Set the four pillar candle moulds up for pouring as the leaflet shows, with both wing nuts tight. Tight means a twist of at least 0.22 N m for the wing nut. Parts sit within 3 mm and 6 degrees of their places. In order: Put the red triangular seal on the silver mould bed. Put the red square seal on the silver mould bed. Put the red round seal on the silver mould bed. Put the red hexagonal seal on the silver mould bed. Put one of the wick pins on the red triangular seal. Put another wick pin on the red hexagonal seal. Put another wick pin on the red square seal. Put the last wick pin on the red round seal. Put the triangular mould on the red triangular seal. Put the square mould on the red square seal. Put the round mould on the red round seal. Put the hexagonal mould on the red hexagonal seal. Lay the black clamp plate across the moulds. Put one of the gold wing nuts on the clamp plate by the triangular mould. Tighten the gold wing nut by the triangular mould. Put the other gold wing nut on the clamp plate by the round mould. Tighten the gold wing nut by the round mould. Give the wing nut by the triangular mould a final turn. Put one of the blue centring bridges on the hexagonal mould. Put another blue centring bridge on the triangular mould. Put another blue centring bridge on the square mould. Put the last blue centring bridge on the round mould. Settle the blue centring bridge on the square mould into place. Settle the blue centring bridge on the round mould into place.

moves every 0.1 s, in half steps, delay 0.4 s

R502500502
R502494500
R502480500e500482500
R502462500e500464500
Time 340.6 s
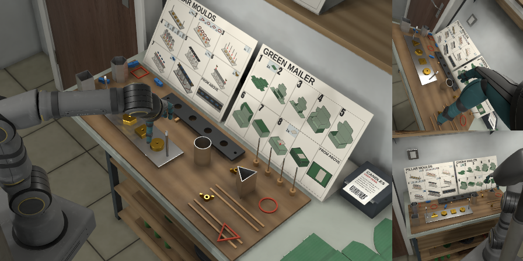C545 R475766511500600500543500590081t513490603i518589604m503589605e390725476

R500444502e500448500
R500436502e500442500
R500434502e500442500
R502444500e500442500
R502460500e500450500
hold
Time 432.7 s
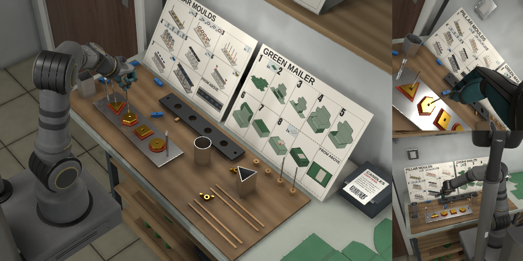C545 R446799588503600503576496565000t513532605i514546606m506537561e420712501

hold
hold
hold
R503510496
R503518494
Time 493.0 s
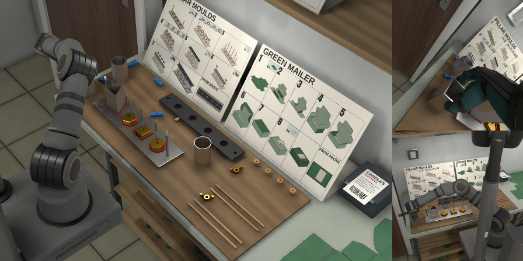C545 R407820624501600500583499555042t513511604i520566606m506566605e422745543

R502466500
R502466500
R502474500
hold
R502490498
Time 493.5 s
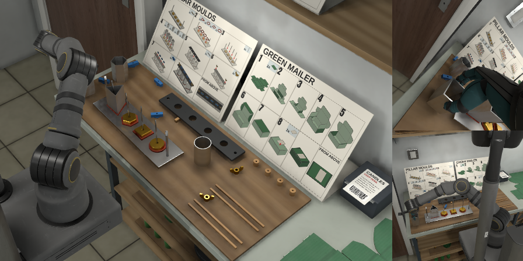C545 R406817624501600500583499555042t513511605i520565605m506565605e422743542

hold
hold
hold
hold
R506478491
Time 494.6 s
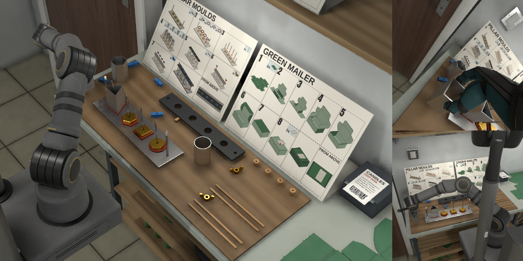C545 R407809623501600500583499555042t513511605i520565605m506565605e423738539

R566408407
R578426397500496500500
R589442393498494500500e475428358
R596454394498494500500
R602464395496494499500
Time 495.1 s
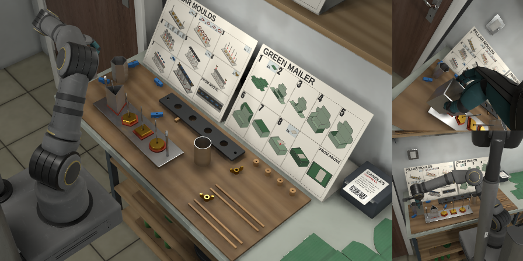C545 R414788611500600501583499556042t513511605i520565605m506565605e428723522

R609468402
R614468409498496500500
R621476419
R622492427502496500500
R607532439
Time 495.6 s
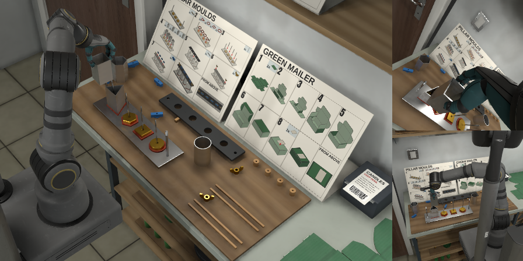C545 R432777591499600501580500560042t513511605i520565605m506565605e413710495

R585574453
R556612471
R531632483
R511634492
R500626498
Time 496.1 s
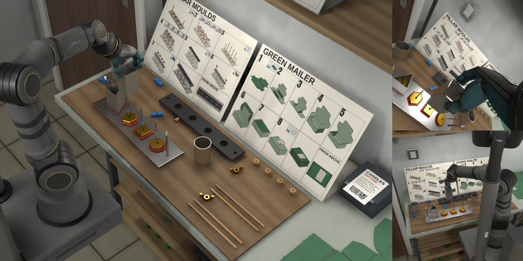C545 R454777576499600501579500562041t513511605i520565605m506565605e403711490

R496602501
R495578503504498501500
R497548504
Rt502512498m499495499
hold
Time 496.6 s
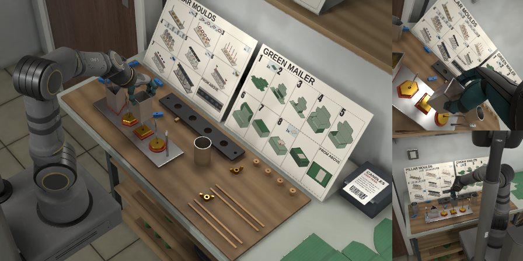C545 R459802573500600499579501561041t513511605i520565605m506565605e419711495

R500502500
hold
hold
R502500500500498500500
R502504500
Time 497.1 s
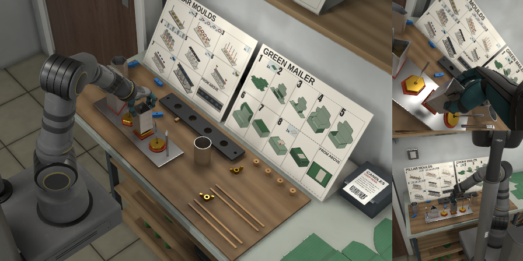C545 R459810574500600501579500562042t513511604i520565605m505565605e426712497

R502508500500496498500
R502512500500494498500
R502512498
R502512498
R502510498
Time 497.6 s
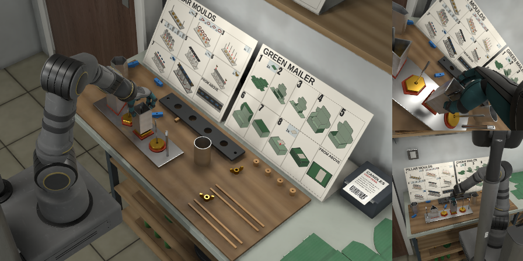C545 R458811574500600501578499562042t514511604i520565605m505565605e426712497

R502510500
R502512500t500512499
R502512500
R502512500
R500512498
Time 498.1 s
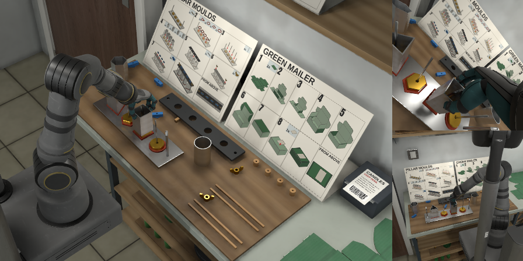C545 R459813574501600501577499564042t514511604i520565605m505565605e428713498

R500510498
R500508498
hold
R502502500
hold
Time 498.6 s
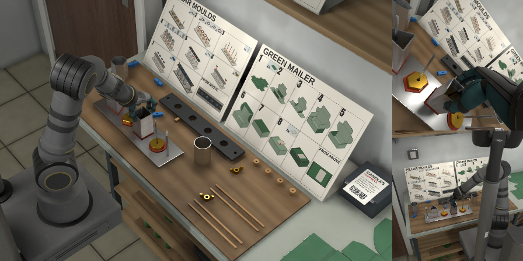C545 R459816574501600501577499564042t513511605i520565605m505565605e431714499

hold
Rt500510499i499495499m500496499
Rt500504500i500498500m500498500
Rt500499500i500501500m500501500
Rt500499500i500501500
Rt500498500i500502500m500502500
Rt500498500i500502500m500503500
Rt500496500i500505500m500505500
Rt500493500i500508500m500508500
Rt500495500i500507500
hold
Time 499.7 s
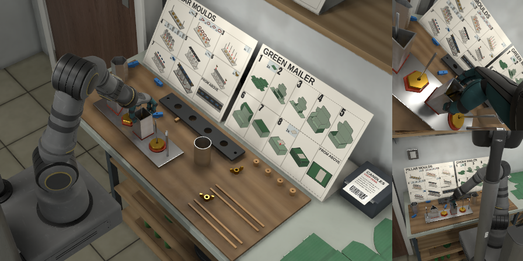C545 R459816574501600501577499564046t513508605i520567605m505568605e432714499

hold
R500498498
R500494498
R502484498
R502474500
R502466500
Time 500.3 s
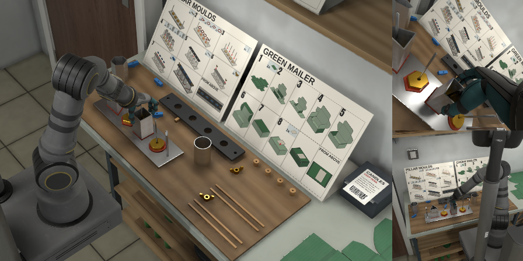C545 R459816574501600501577499564060t513503605i520575605m505575605e431714499

R502458500
R514448498500504500500
R533438497500508500500
R564444490500520500500
R592456481500532500500
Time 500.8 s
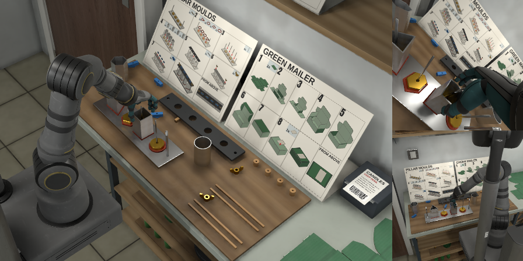C545 R459812574501600501577499564060t513503605i520575605m505575605e427712497

R610480472500542502500
R613502464500548502500
R608520457498552500500
R603528452498554500500
R598530445498554500500
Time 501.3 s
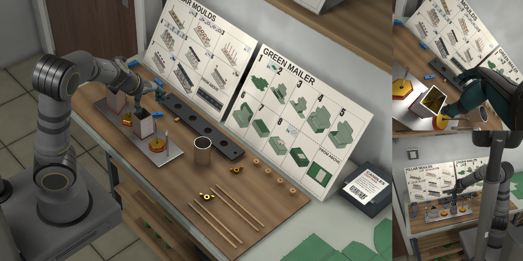C545 R469802572501600501584499555060t513503605i520575605m505575605e424712495

R596532437500554500500
R591532428500552500500e547520500
R586532419498548498500e543518495
R574528423498540498500
R558524432498530500500
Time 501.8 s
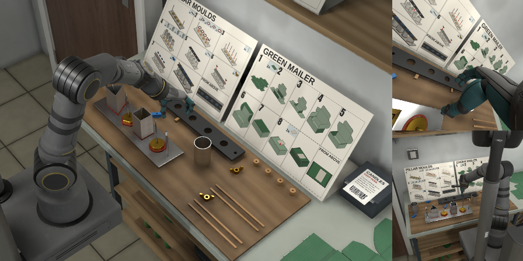C545 R489806563499600500597500523060t513503605i520575605m505575605e436715497

R538516454500518500500
R521508473
hold
hold
hold
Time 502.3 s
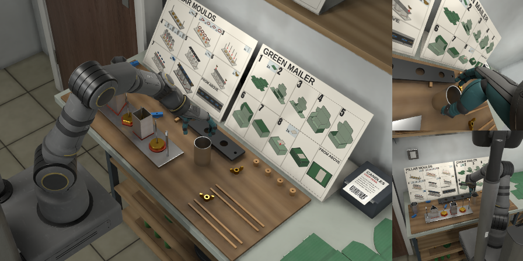C545 R504812549500600500600500495060t513503605i520575605m505575605e442718496

hold
hold
hold
R500500502
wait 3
R502508500t500498500i500502500m500502500
R502516498t500496500i500504500m500504500
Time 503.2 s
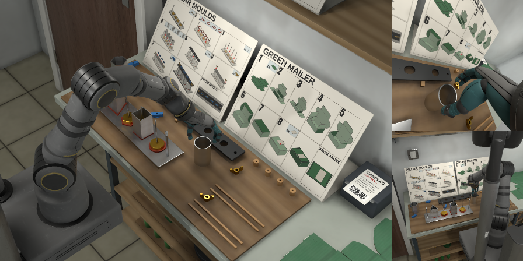C545 R505813547500600500600500492060t513503605i520575605m505575605e443718495

R502526498m500504500
R502530498t500498500
R502530500
R500526500
R500520500
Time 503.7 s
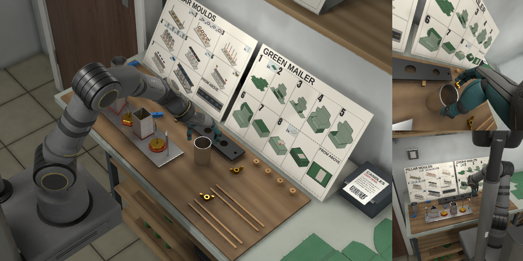C545 R505815547500600500600500492067t513499605i520578605m505579605e444719496

R500514498
R500510498
R502506500
hold
hold
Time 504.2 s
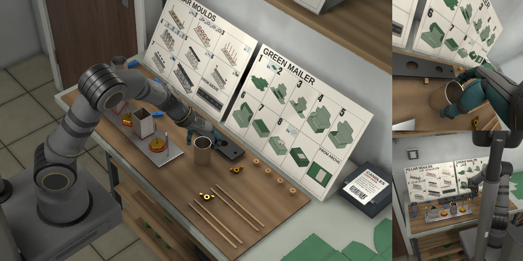C545 R505819547500600500600500492068t513499605i520579605m505579605e446721497

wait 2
Rt500505500i500495500m500495500
hold
Ri500495500m500495500
Rt500504500i500495500m500495500
Rt500504500i500495500m500495500
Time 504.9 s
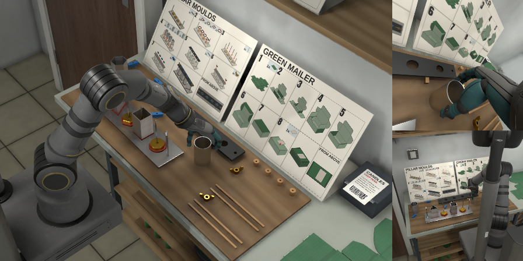C545 R506820547500600500600500492066t513500605i520578605m505579605e447721498

Rt500504500i500495500m500495500
Rt500504500i500495500m500495500
Rt500504500i500495500m500495500
Rt499500500i500498500m500495500
Rt500503500m500499500
Rt500508500i499498500m500498500
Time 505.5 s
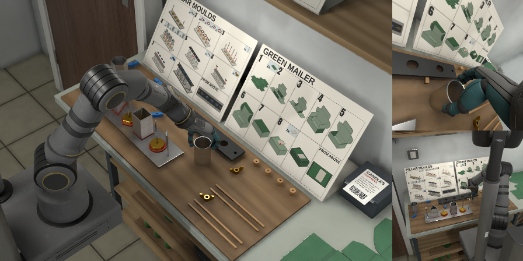C545 R506820547500600500600500492049t513507605i520568605m505569605e447721498

Rt501513499i499496500m500497499
hold
Rt501512499i500493499m500494498
R500498498
R500496498m500493499
R500490500
R500482500
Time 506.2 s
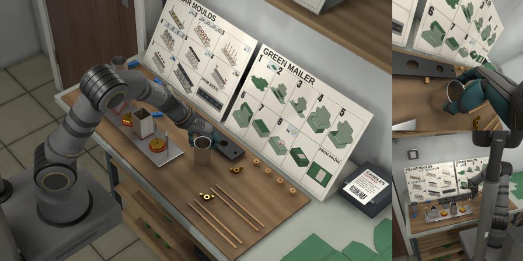C545 R506820547500600500600500492046t513509605i520568606m505568605e447721498

R502476500
R502470500
R500468500
R500468500
R500476498
